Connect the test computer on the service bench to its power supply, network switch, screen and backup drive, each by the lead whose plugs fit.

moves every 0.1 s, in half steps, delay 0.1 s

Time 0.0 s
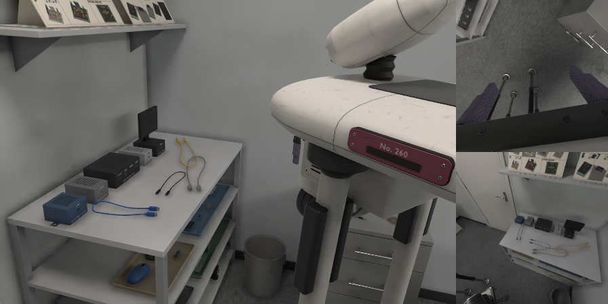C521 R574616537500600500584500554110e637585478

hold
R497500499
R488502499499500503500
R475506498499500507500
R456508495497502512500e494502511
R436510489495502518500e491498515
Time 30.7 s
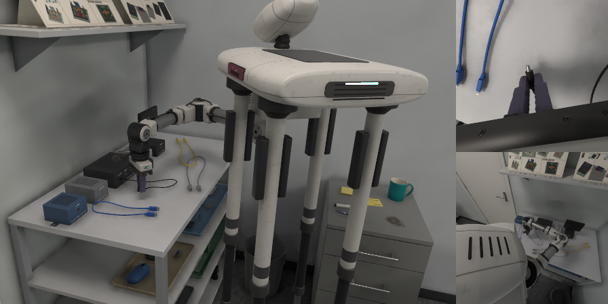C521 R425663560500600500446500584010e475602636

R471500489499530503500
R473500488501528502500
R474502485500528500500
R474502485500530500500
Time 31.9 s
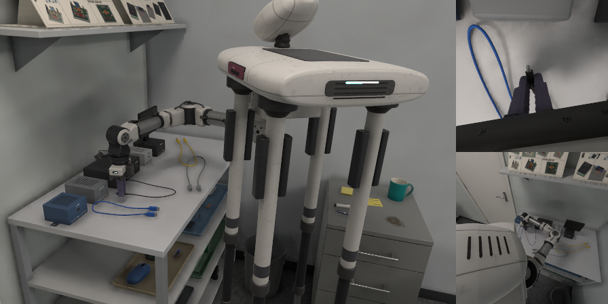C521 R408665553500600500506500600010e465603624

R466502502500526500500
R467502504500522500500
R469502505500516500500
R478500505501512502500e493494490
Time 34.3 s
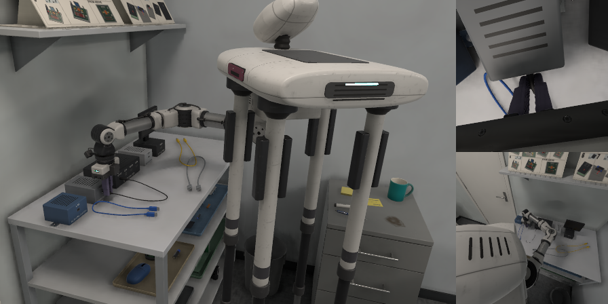C521 R395665554500600500527500596010e461603617

R493500503
R491500504
R488500503
R488500503
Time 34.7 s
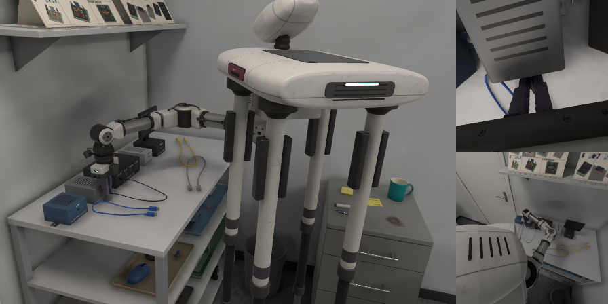C521 R395665555501600500527500596010e461603616

R486500504
R487500506
R489500505
hold
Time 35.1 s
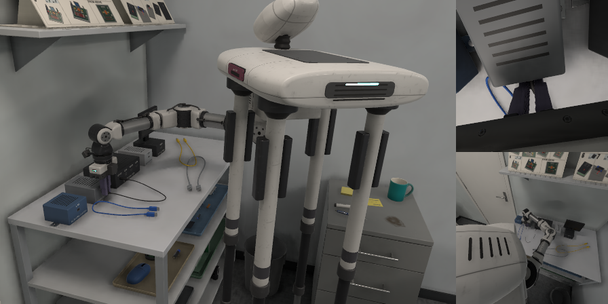C521 R393665555501600500527500596010e460604615

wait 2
R493500503
R496500502
R498500501
R500500500
R501500502
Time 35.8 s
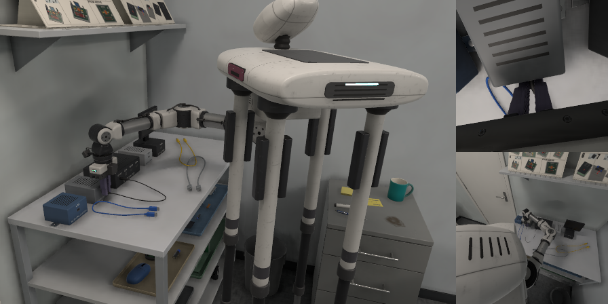C521 R393665555500600500527500596010e460604616

hold
hold
R500500500500500500515
R500500500500500500505
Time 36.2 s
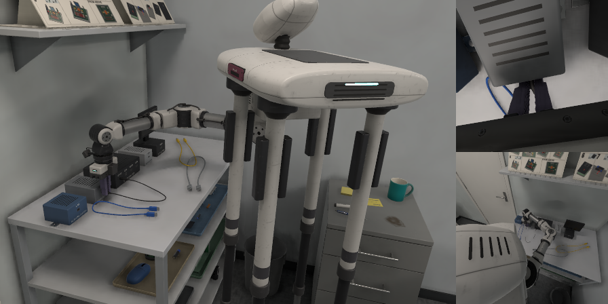C521 R393665555500600500527500596010e460604616

hold
hold
R500500500
hold
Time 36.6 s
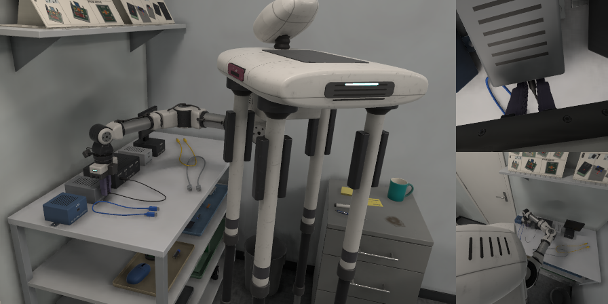C521 R393665555500600500527500596015e461604616

R500500500500500500514
hold
R498500501
hold
hold
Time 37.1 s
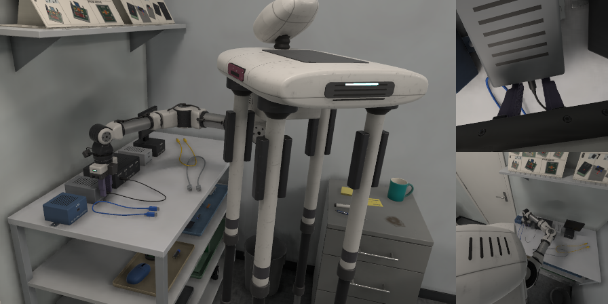C521 R393665555500600500527500596029e461604616

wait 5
R504480498e502484504
R511462500
R522454505
R536460512501502502503
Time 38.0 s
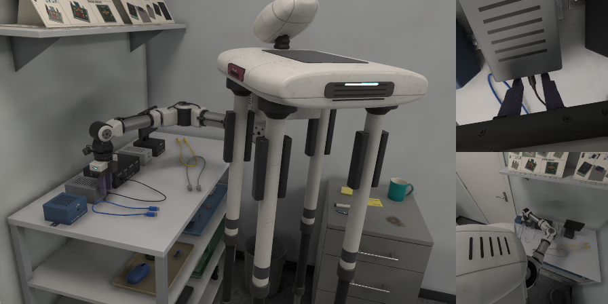C521 R394661555500600500527500596029e461601616

R551466532501508502500
R565470552501510502505e547480571
R570476569502512504500
R569480577502514504500
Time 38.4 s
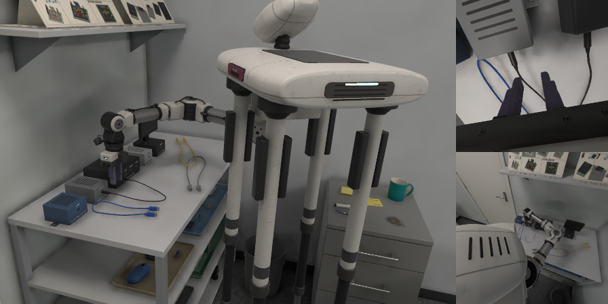C521 R404654561498600501531500595029e467598627

R556488578501514502500e567492571
R542490575501512502500
R536492576501512502500
R534494577502512504500
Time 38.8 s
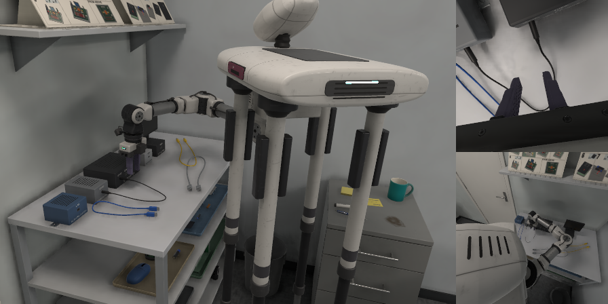C521 R416650577495600502539500592034e481595642

R533496579503514503505e564492546
R533494579503514503503
R535494583501512502500
R534494586501512502500
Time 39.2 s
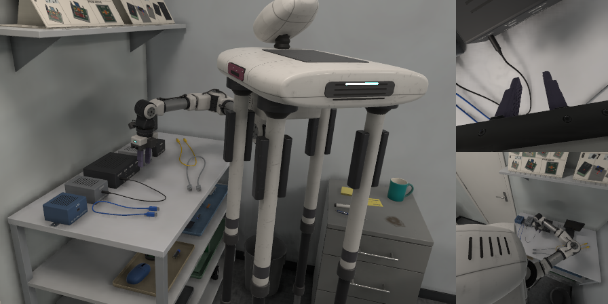C521 R423649593493600504548500588034e494594651

R533496588503514503500e575494535
R532496586503514503500
R532498586503514503500
R532498586502514504500
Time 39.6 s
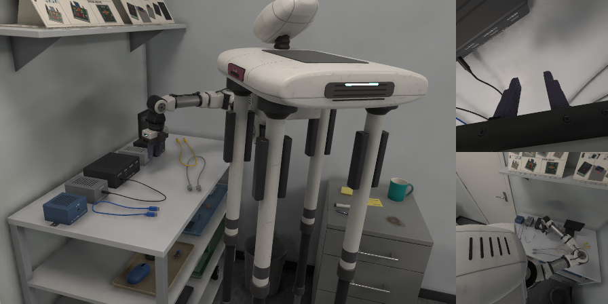C521 R430648611491599506556500583037e509594659

R532498586503514503505e570498519
R529498585503514503500
R529498585503516503500
R529500585503516503500e561502510
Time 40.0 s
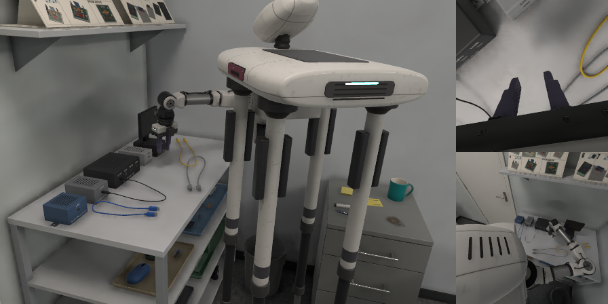C521 R436647629489599509564500577040e524594663

R528500588503514503500
R526500589504514505500e554500504
R524502588504516505500
R522502589506516504500
